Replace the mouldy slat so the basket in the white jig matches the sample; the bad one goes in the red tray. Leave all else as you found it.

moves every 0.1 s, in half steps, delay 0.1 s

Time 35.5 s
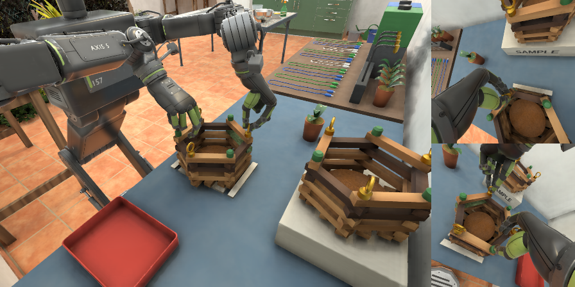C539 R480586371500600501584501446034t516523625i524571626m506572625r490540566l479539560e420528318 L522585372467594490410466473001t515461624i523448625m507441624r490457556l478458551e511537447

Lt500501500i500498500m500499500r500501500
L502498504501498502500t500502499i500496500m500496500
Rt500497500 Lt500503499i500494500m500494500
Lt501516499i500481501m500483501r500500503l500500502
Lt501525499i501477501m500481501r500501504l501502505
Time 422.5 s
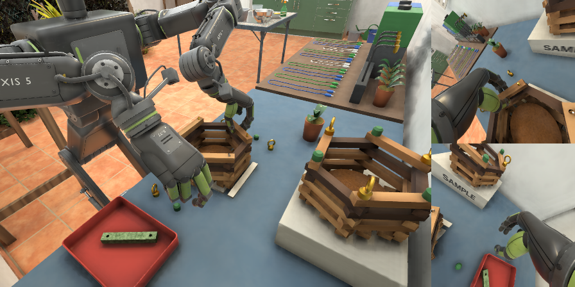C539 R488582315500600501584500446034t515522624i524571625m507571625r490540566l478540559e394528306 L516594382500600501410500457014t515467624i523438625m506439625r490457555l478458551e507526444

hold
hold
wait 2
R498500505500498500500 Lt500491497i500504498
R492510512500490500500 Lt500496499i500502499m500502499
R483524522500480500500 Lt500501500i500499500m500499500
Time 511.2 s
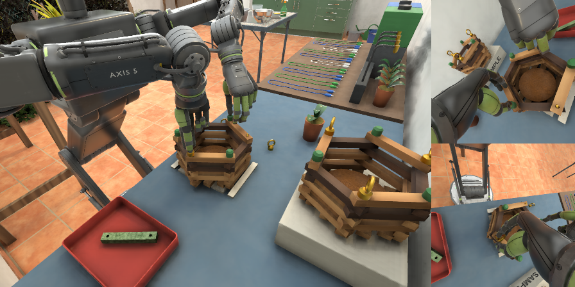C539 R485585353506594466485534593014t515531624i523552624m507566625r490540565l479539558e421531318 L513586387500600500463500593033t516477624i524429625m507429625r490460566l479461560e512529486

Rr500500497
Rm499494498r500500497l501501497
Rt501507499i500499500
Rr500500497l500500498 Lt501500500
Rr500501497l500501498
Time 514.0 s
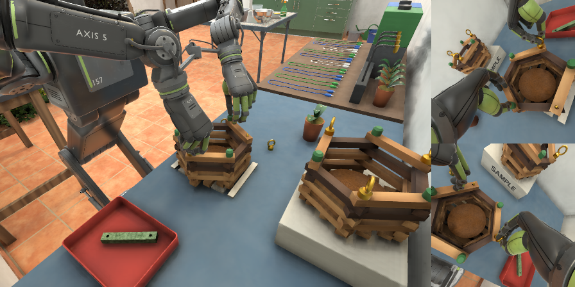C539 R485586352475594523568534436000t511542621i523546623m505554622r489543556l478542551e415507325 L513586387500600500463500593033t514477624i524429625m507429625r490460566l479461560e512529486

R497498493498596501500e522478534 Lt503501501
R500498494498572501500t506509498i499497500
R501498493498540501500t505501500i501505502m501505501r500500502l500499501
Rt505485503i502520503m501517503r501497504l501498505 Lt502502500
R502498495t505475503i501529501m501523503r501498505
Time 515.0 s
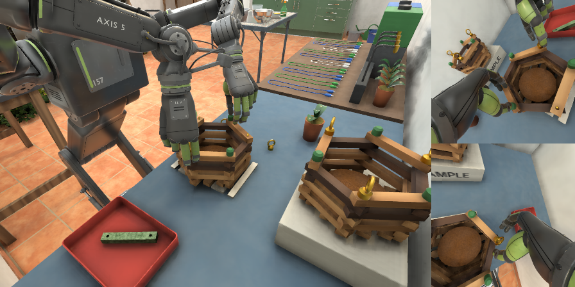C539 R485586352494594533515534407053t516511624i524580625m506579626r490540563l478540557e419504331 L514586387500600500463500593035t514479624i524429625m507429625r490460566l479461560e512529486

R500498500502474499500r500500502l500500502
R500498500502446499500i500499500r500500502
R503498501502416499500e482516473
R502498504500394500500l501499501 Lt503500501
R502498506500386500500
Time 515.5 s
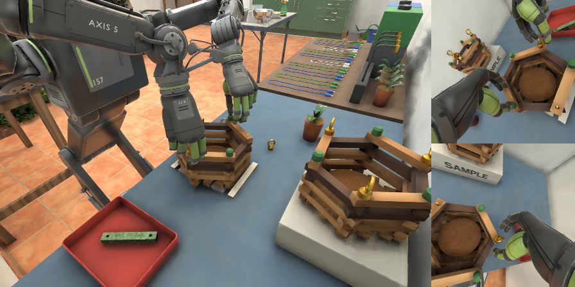C539 R486585352479594527557534426050t515514625i524579625m506579626r490540566l478540559e415507324 L514586387500600500463500593034t515478624i524429625m507429625r490460566l479461560e512529486

R502500506503384501500e486540465
R500500506503384501500
R499498507502384499500
R496498506502384499500e503546480
R494498507502384499500t500505500i500495500m500495500 Lt503499500
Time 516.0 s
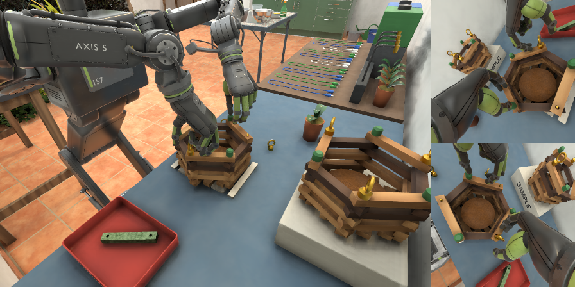C539 R486585353466594494592535518050t515514625i524579625m506579626r490540566l479539560e413519317 L514586387500600500463500593034t515478625i524429625m507429625r490460566l479461560e512529486

R494498507502384499500e517542493 L496510502
R493500503500384500500t500505500i500495500m500495500e522536500
R493498503500384500500t500505500i500495500m500495500e528536506
R493498503502388499500t500505500i500495500m500495500e530530510
R494498500502406499500t500505500i500495500m500494500e523520510
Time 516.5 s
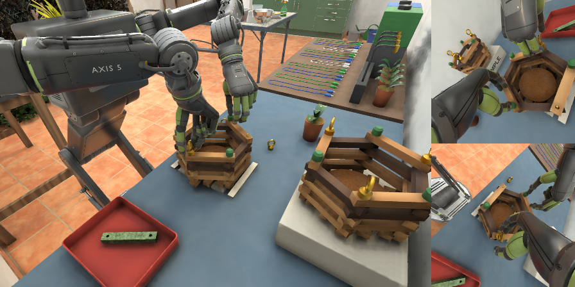C539 R485585353491594467526534590036t516521625i524572625m506572626r490540566l479539560e419529317 L514586387500600500463500593034t515478624i524429625m507429625r490460566l479461560e512529486

R495498498500430500500t499505500i500495500m500494500 Lt503499501
R496500500500462500500t499506500i500495500m500494500
R497500499500488500500t500506499i500495500m500499499
Rt500506499i500495500m500501499 Lt503500500
Rt500505500i500495500
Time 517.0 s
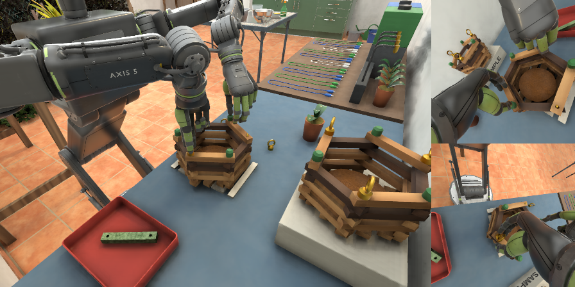C539 R485585353506594467485534593021t515529624i524564625m506566625r490540566l479539560e421531318 L514586387500600500463500593033t516477625i524429625m507429625r490460566l479461560e512529486

R497498499500500500500i500495500
Rt500498500i500495500 Lt502500500
Ri500495500
Ri500495500
R498498501i500495500
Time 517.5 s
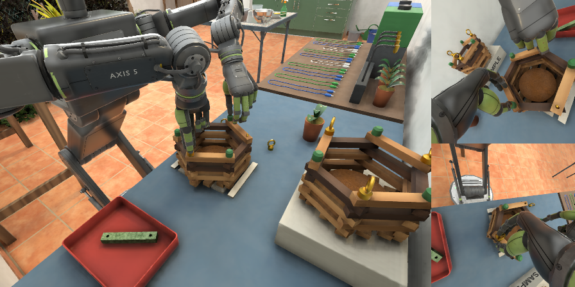C539 R485585353506594466485534593017t515530624i524556626m506567625r490540566l479539560e421531318 L514586387500600500463500593033t516477624i524429625m507429625r490460566l479461560e512529486

Rt500503500i500499500m500499500
Rt501510498i499497498m500496499r500500498l500500498
Rt502517495i498494497m500492498r500500497l500500497 Lt501500500
Rt501510497i499497498m500495498r500500497l501500497
Rt501506498i500500501m500497499r500500497l501500497
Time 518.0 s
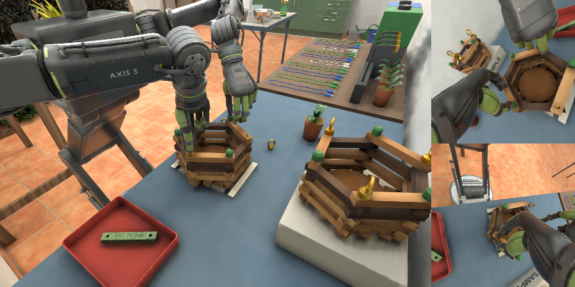C539 R485585353506594466486534593008t515534624i522549624m506565625r490540564l479539557e422531318 L514586387500600500463500593034t516478624i524429625m507429625r490460566l479461560e512529486

Rt501507498i500499500m500497499r500500497 Lt501500501
Rt502509498r500500497l500500498
Rt502511497i499498499m500496499r500500497l500500498
Rt502513496i499497499m500495498l500500498
Rt503514495i499496498m500494498r500501497l500501498 Lt501500500
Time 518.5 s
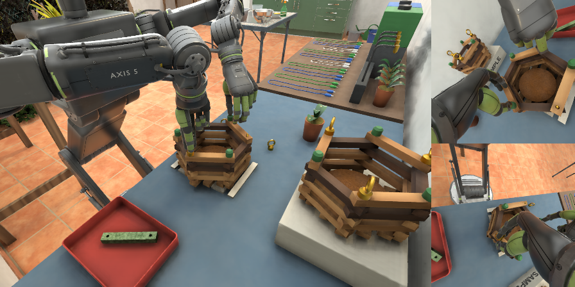C539 R485585353506594466486534593007t514535624i522550624m506564625r491540559l479539554e422531318 L513586387500600500463500593034t515478625i524429625m507429625r490460566l479461560e512529486

R496498502500504500500
R498498501500526500500t505513496i499494498m500494498l500501499
R498498501500554500500t505512496i499495498r499501499l500501499e487488494
R499498498498584501500
R501500497498606501500e472474490 Lt500500501
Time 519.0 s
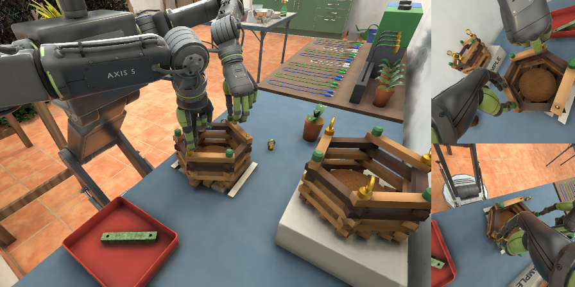C539 R486585353496594466512534593000t511541622i523548624m506558623r490541557l478541552e419529317 L513586387500600500463500593034t515478624i524429625m507429625r490460566l479461560e512529486

R501500497499616498500t505510497m500498499r500502499l500501499
R500500496499618498500e473462496
R500500496499618498500 Lt501500500
R501500493499618498500i499494498m500498500e485454510
R501500493499616498500t505506498i499495499m500500501
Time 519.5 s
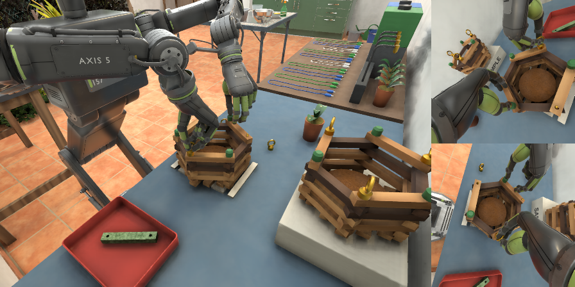C539 R485585352468594488588534532000t511543621i523548623m506557622r490543556l478542551e412518317 L513586387500600500463500593033t514477625i524429625m507429625r490460566l479461560e512529486

R500500494499616498500t505504499i499497500e502454525
R497500493498618501500t505502500m500502501
R497498493498618501500t505505499i499497499m500501500e515456537 Lt501501500
R496498495497616499500t505508498i499495498m500498500e521460541
R494498496497612499500t505511497m500497499
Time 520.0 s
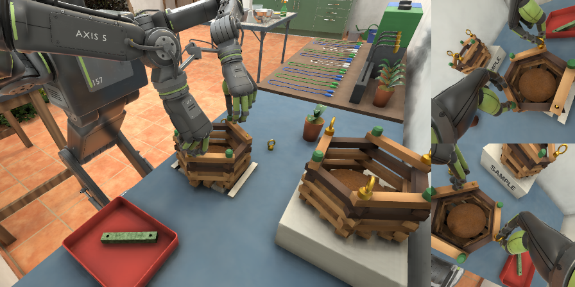C539 R485586352475594524568534436000t511541622i523547624m506557623r490543556l478542551e415507325 L513586387500600500463500593033t515477624i524429625m507429625r490460566l479461560e512529485

R496498495498596501500t506512496i498495498m500497499e522478534
R498498496498572501500i498496498 Lt501502500
R498496496500540500500t505501499i500504500m500504501r500499502l500499501
Rt505485502i502516502m501515502r500499503l501498505 Lt501502501
R500498496500502500500t505473502i502526502m501522502r500498508l500499506
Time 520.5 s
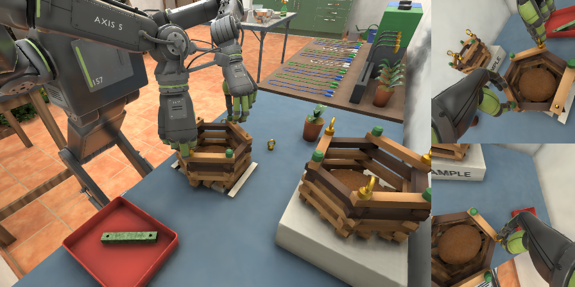C539 R485586353494594534515534407000t510542622i523549624m506558623r490542557l478541551e418503330 L513586387500600500463500593033t516477624i524429625m507429625r490460566l479461560e512529485

Rt505473502i502525501m500519501r500499505l501498507
Rt504479500i500520499
Rt501493500i499509499m500503500r500500502
Rt500500501
R498498501500496500500t499503500r500500502
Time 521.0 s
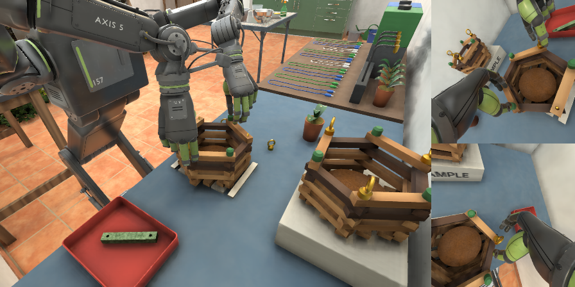C539 R485586352494594534515534407053t516511624i524579625m506579625r490541564l479539559e418503330 L514586387500600500463500593035t514479625i524429625m507429625r490460566l479461560e512529486

R500498500500472500500r500500502 Lt503499500
R503498501500444500500e489510483
R504498500502416499500r500499501
R503498503503394501500e479526465
R502500504501386502500
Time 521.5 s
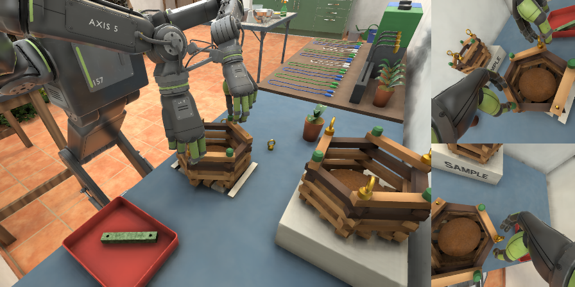C539 R485586352479594527558534426050t515514624i523579625m506579625r490540566l479539559e415507324 L514586387500600500463500593034t515478624i524429625m507429625r490460566l479461560e512529486

R500498506500386500500
R500498506502384499500e489542468
R499498507502384499500
R497498508502384499500 Lt503499501
R496500506502384499500t500505500i500496500m500496500e512546487
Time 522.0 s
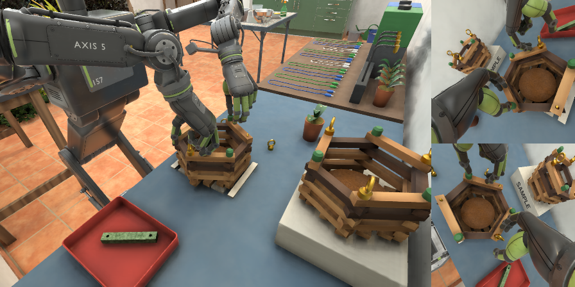C539 R485585353466594493592534518050t515514624i523579625m506579625r490540566l479539559e413520316 L513586387500600500463500593034t515478624i524429625m507429625r490460566l479461560e512529486

R495500504502384499500
R493498505500384500500t500505500i500496500m500495500
R493498503500384500500t500504500i500496500m500496500e529530508 Lt503499500
R493498503501386502500t500503500i500496500m500496500e529524512
R493498503501406502500t500503500i500496500m500496500e527518513
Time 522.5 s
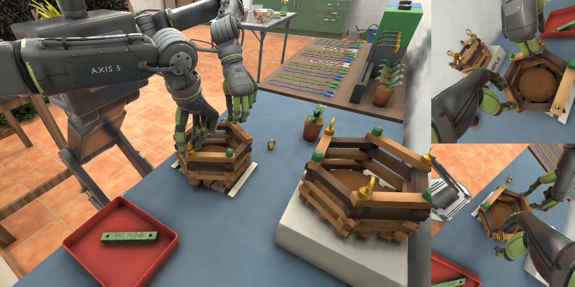C539 R485585353491594467526534590038t515520624i523574625m506573625r490540566l479539559e419529317 L513586387500600500463500593034t515478625i524429625m507429625r490460566l479461560e512529486

R494500500502430499500t500503500i500496500m500496500
R497498499502462499500t500503500i500497500m500496500
R497498499500488500500t500504500i500497500m500496500
R497498499i500497500m500496500
Rt500504500i500497500m500501500
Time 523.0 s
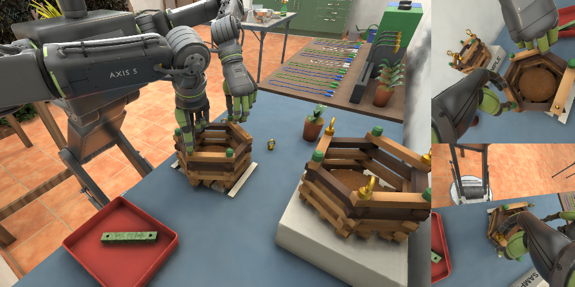C539 R485585353506594467485534593028t515525624i523568625m506567625r490540566l479539559e421531318 L514586387500600500463500593034t515478625i524429625m507429625r490460566l479461560e512529486

Rt500504500i500497500m500501500
Rt500504500i500497500
Rt500504500i500497500
Rt500503500i500497500
Rt500501500i500502500
Rt500503499i500500499m500497499r500500499
Rt500506498i500498500m500496499r500500497l500500498
Rl501500497 Lt502500499
Rt501506499i500498500r500500497
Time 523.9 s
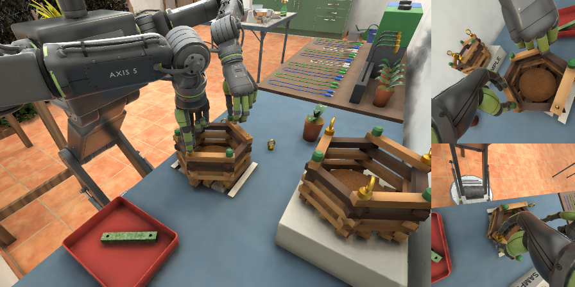C539 R485585353506594466485534593019t515531624i523562625m506567625r490540564l479539558e421531318 L513586387500600500463500593034t515478625i524429625m507429625r490460566l479461560e512529486

Rt501506499m500496499r500500497l501501497
Rt501507499i500499500r500500497
Ri500499500m500495499r500500497l500500498 Lt502499501
Rt501508498i500498500r500500497l500500498
Rt501509497i500497499m500494498l500500498
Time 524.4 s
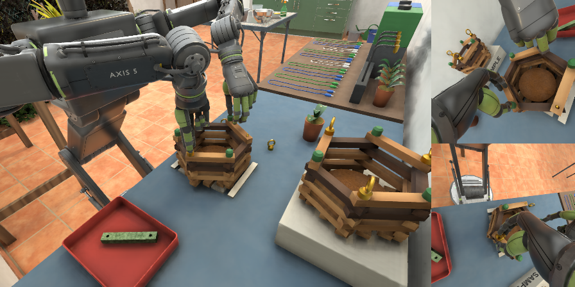C539 R485585353506594467485534593017t515532624i523560625m506567625r491540560l479539554e421531318 L513586387500600500463500593034t515478624i524429625m507429625r490460566l479461560e512529486

Rt501511497m500493498r500501498l500501498
Rt501509497m500495498
Rt500503499i500501500m500498499r500500501l500500501 Lt501499501
Rt500498500i500503501m500501500
Rt500496500i500505501m500503500
Rt500495500i500506501m500505500
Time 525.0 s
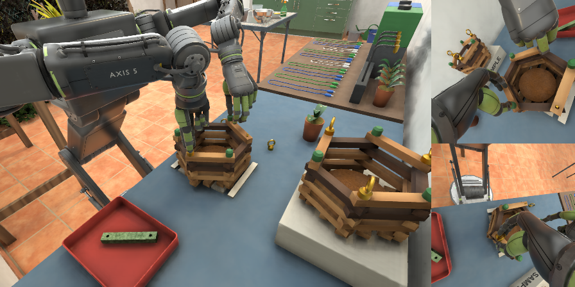C539 R485585353506594467485534593020t515530624i523561625m507568625r491540559l479540553e421531318 L513586387500600500463500593033t515477625i524429625m507429625r490460566l479461560e512529486

Rt500483500i500517501m500516500r500500502l500500502
Rt500486500i500516500m500511500r500500504
Ri500511500m500505500 Lt501500500
Ri500504500r499501503l500500502
Rr499500502
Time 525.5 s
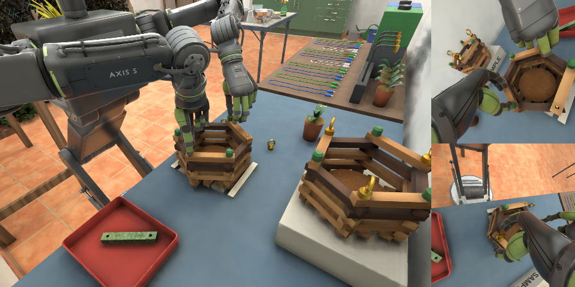C539 R485585353506594467485534593049t515515624i523578625m507580626r490540563l478540556e421531318 L513586387500600500463500593034t515477625i524429625m507429625r490460566l479461560e512529486

Ri500501500r500500502l500500502
Rr500500502l500500502
R497498499500504500500
R500500500500524500500
R503500503500550500500l501500501
R504498500500578500500e484484493
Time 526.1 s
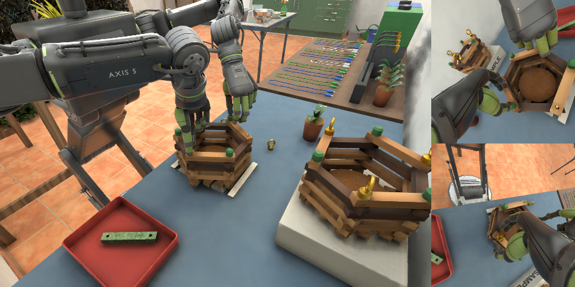C539 R485586353501594466498534594050t515514624i523579625m507579626r490540566l478540558e420531317 L513586387500600500463500593034t515478624i524429625m507429625r490460566l479461560e512529486

R506498498497598499500
R503498497497604499500l500499501e474468493 Lt502499500
R503498497499606498500
R502498495499608498500e479462502
R500500496500608500500
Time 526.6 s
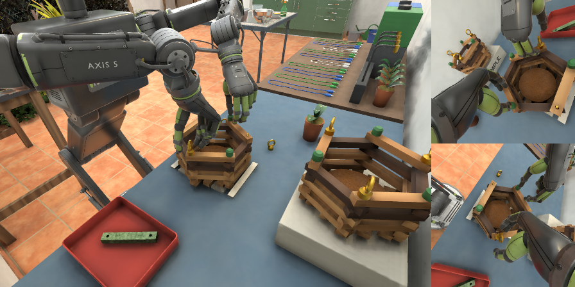C539 R486585353473594478574535557050t515514624i523579625m507579626r490540566l479539560e414522316 L513586387500600500463500593034t515478624i524429625m507429625r490460566l479461560e512529486

R500498494499608498500e491456515 Lt503499500
R500498494499604498500
R498498494499586498500e501464519
R498498496500564500500
R499498498500536500500
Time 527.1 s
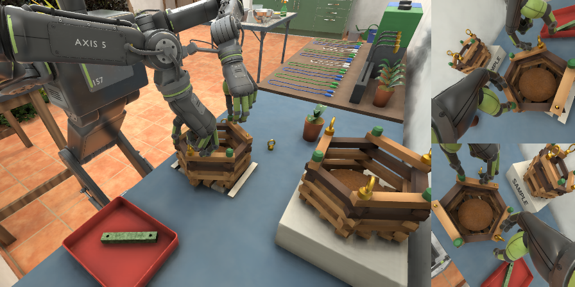C539 R486585353467594508591534477050t515514624i523579625m507579626r490540566l479539560e413512320 L513586387500600500463500593034t515478624i524429625m507429625r490460566l479461560e512529486

hold
Lt502499501
hold
hold
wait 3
R498498501500482500500t500505500i500495500m500495500
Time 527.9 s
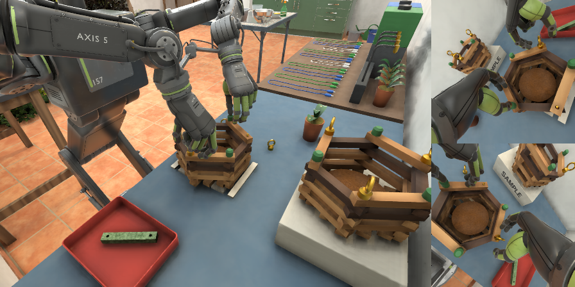C539 R486586353468594511588534468050t515514624i523579625m507579626r490540566l479539560e413511321 L513586387500600500463500593034t515478625i524429625m507429625r490460566l479461560e512529486

R499498503500466500500
R498498501500474500500t500505500i500495500m500494500
Rt500504500i500495500m500494500
Rt500503500i500495500m500494500
Rt500503500i500495500m500494500 Lt503499499
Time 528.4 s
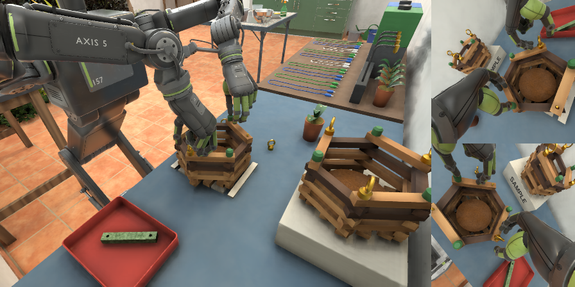C539 R486585353466594505592534483036t515520624i523572625m507571626r490540566l479539560e413514319 L513586387500600500463500593034t515478625i524429625m507429625r490460566l479461560e512529486

Rt500503500i500495500m500494500
Rt500504500i500495500m500494500
Rt500504500i500495500m500494500
Rt500504500i500495500m500494500
Rt500504500i500495500m500494500 Lt502499501
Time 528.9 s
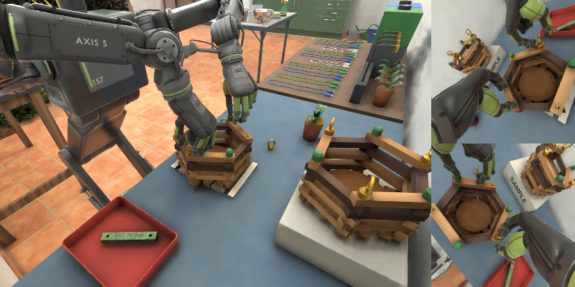C539 R486585353466594505592534483022t515525624i523564625m507562626r490540566l479539560e413514319 L513586387500600500463500593034t515478624i524429625m507429625r490460566l479461560e512529486

Rt500504500i500495500m500494499
Rt500504500i500495500m500494499
Rt500504500i500495500m500494500
Rt500505500i500494500m499500500
Rt500505500i500494500
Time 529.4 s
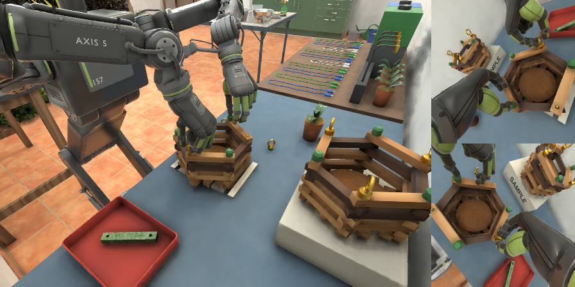C539 R486585353466594505592534483009t516531624i524556626m507555626r490540566l479539560e413514319 L513586387500600500463500593034t515478624i524429625m507429625r490460566l479461560e512529486

Rt499505500i500495500m500501499
Rt499505500i500499499
Rt500501500i499496499m500499500
Rt501507497i498493497m500496498r500500499l500500499
Rt502513495i498491497m499493497r500500497l501500497
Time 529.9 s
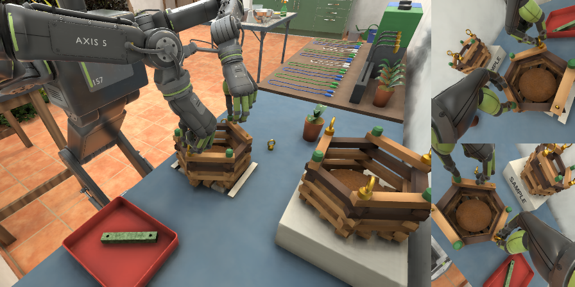C539 R486585353466594505592534483004t515535625i524552626m506556626r490540566l479539560e413513319 L513586387500600500463500593034t515478624i524429625m507429625r490460566l479461560e512529486

Rt502517494i498490496m499492496
R496498502502512499500i499494497m499492496r500500497l501501497e500490506
R496498500500536500500t501517494m500492496r500500497l501501497 Lt501499500
R495498498500564500500
R494500496500588500500t501516494i498495498m500490496r500500497l500500498e511470528
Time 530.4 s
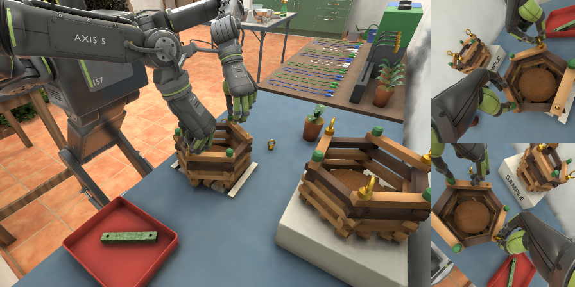C539 R486585352468594512588534466000t516538624i524549625m506556625r490540561l479540555e413510321 L513586387500600500463500593034t515478624i524429625m507429625r490460566l479461560e512529486

R491500495500602500500
R491500495498608501500r500501497l500500498 Lt503499500
R492500497499598503500e523476536
R495498498500576500500 Lt503499501
R497498499500550500500t501508498i500498500m499495498
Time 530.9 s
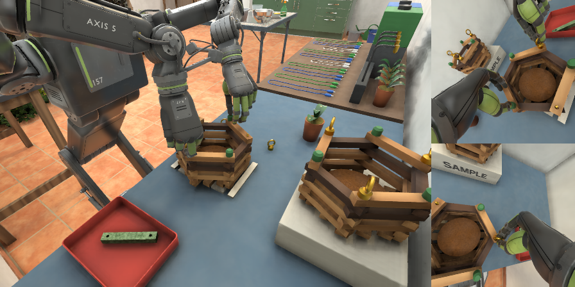C539 R485585352490594532528534410000t515537624i523548625m508555625r490541558l479540553e417503330 L513586387500600500463500593034t515477624i524429625m507429625r490460566l479461560e512529486

R499498498500524500500t501500500i500501500m499500500r500499501l500500501
Rt500498500i500503500m500502500
Rt500497500i501506501m501504500r500500501
Rt500491499i500516500m501511499r500500502l500500502
Rt500477499i501527501m500521500r500500503
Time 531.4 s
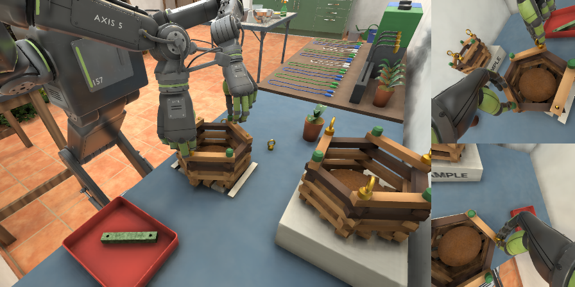C539 R485585352495594534513534407008t515533624i523552625m508559625r490540559l479540553e418503331 L513586387500600500463500593034t515478625i524429625m507429625r490460566l479461560e512529486

R497498499t500479500i500524500m499519500r500500504
Rt500489500r500500504l500500502
Rt500499500r500501503 Lt502499499
Rr500500502l500500502
Rr500500502
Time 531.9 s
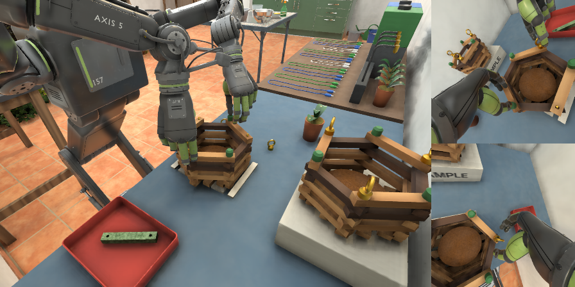C539 R485585352495594534513534407050t515514624i523579625m507579625r490540564l478540557e418503331 L513586387500600500463500593034t515478624i524429625m507429625r490460566l479461560e512529486

Rl500500502
R498500501500486500500
R502500504500462500500l501499502
R502500506501436502500e489510483 Lt502500501
R502498504503412501500
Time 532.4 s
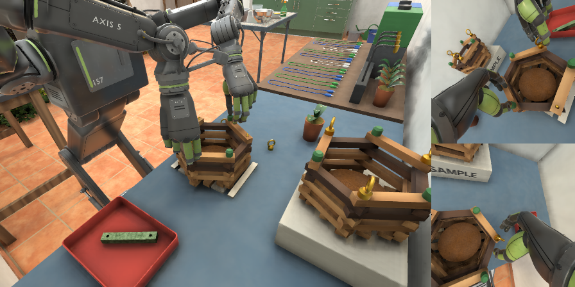C539 R485586353485594531538534414050t515515624i523579625m507579625r490540566l479539560e417504329 L513586387500600500463500593034t515478624i524429625m507429625r490460566l479461560e512529486

R504498505502396499500e479526463
R503500503502392499500 Lt501500501
R500498506500392500500
R499498507502392499500e491538471
R498498505502392499500
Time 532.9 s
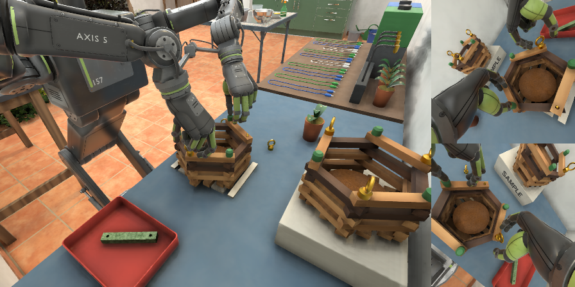C539 R485585353466594505593534487050t515515624i523579625m507579625r490540566l479539560e413513319 L513586387500600500463500593034t515478625i524429625m507429625r490460566l479461560e512529486

R498500505502392499500
R496500506500392500500e509544485
R496498506500392500500
R493498505500392500500t500505500i500495500m499495500
R493498503503392501500e522534502
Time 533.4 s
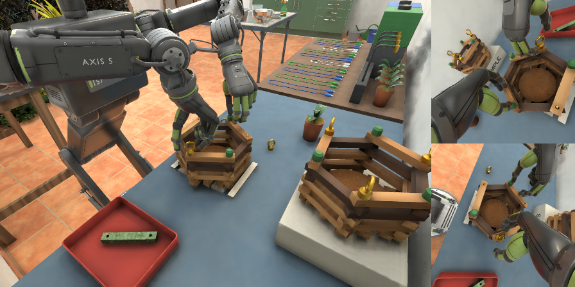C539 R485585354479594473559534573048t515516624i523578625m507578625r490540566l479539560e416526316 L513586387500600500463500593034t515478625i524429625m507429625r490460566l479461560e512529486

R493498503503392501500t500505500i500495500m500495500e525522509
R493498503500390500500t500504500i500495500m500495500e529522512 Lt502499499
R492500501500402500500i500495500m500495500e527520513
R495500498500422500500t500503500i500495500m500495500e520512511
R495498498500450500500t500503500i500495500m500495500
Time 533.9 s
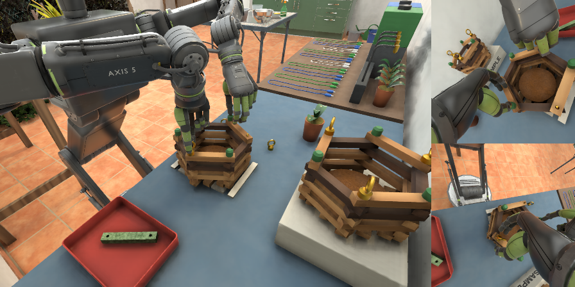C539 R485586354509594467477534591033t515522624i523569625m506570625r490540566l479539560e422531318 L513586387500600500463500593034t515478624i524429625m507429625r490460566l479461560e512529486

R497498499500478500500t500503500i500495500m500495500
Rt500504500i500495500m500495500 Lt502499501
Rt500504500i500495500m500495500
Rt500504500i500495500m500495500
Rt500504500i500495500m500495500
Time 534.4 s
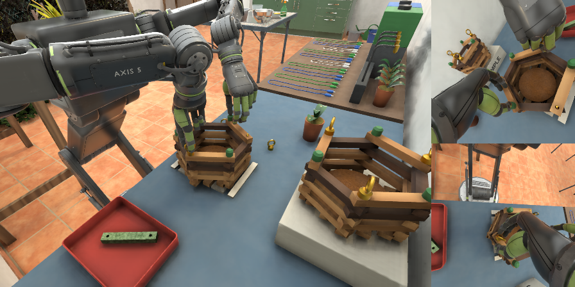C539 R485586354512594468468534589020t515527624i523561625m506562625r490540566l479539560e423531319 L513586387500600500463500593034t515478624i524429625m507429625r490460566l479461560e512529486

Rt500504500i500495500m500495500
Rt500504500i500495500m500495500
Rt500504500i500495500m500495500
Rt500504500i500499500m500499500
Rt500504500
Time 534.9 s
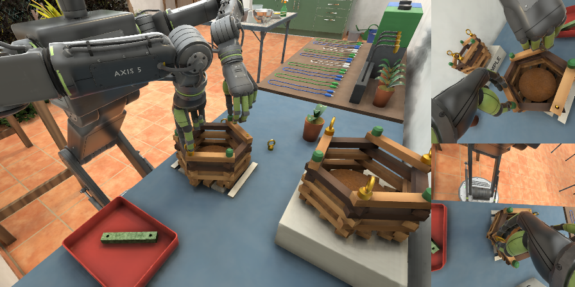C539 R485585354512594468469534589008t515533624i524556626m506556626r490540566l479539560e423531319 L513586387500600500463500593033t515477624i524429625m507429625r490460566l479461560e512529486

Rt500504500
Rt500504500
R497498499500506500500t499504500
R500498500500530500500t499504500
R503498501500558500500t500505498i499496498m500496498
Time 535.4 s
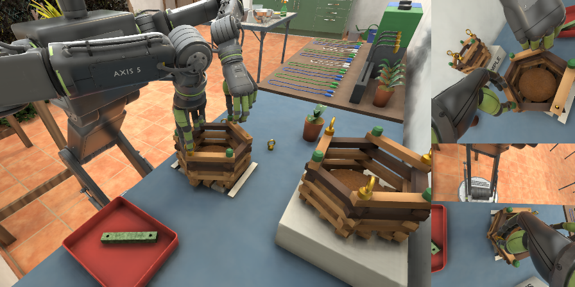C539 R485585354508594467478534591005t515538625i524557626m506558626r490540566l479539560e422531318 L513586387500600500463500593033t515477624i524429625m507429625r490460566l479461560e512529486

R504500500500586500500t502514495i498491497m499491496r500500498l500501498e478484489
R504500498499606498500t503522490i498488495m499486493r500500497l501500497 Lt501500500
R505498496499614498500t503524490m499486493l501500497
R504498494497614499500r500500497l501500497e474466495
R501498493497614499500t504522490r500500497
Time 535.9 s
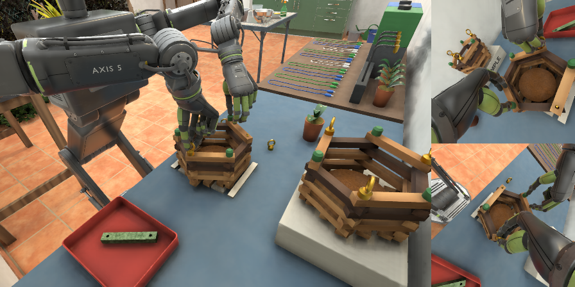C539 R485586354477594474562534570000t515540624i524553625m507557625r491540563l480539556e416525316 L513586387500600500463500593034t515478624i524429625m507429625r490460566l479461560e512529486

R501498491497614499500l500500498e481454508
R501500491498616501500r499500497l500500498e490448517 Lt501500501
R498500490498616501500e496448523
R496498491498614501500r500501497l500501498e503452529
R494498491496614502500e510454535
